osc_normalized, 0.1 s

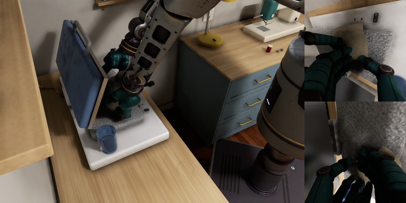R 920 153 902, 41 41 -82, -58 -58 -58, 19, tips 0 -25 231, 37 23 235, 0 22 234, -37 22 234. L 826 210 906, 47 -28 -84, -57 62 -53, 22, tips 0 27 232, 37 -23 235, 0 -23 234, -37 -23 234. Camera 441 861 1625, 23 -69 -69, -95 -31 -1

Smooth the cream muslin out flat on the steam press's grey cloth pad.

[0.040, -0.019, 0.005, 0.004, -0.005, -0.038, 0.80, 0.000, 0.000, 0.000, 0.000, 0.000, 0.000, 0.000, 0.000, 0.000, 0.000, 0.000, 0.000, 0.000, 0.001, 0.000, 0.000, 0.000, 0.000, 0.72, 0.000, 0.000, 0.000, 0.000, 0.000, 0.000, 0.000, 0.000, 0.000, 0.000, 0.000, 0.000]
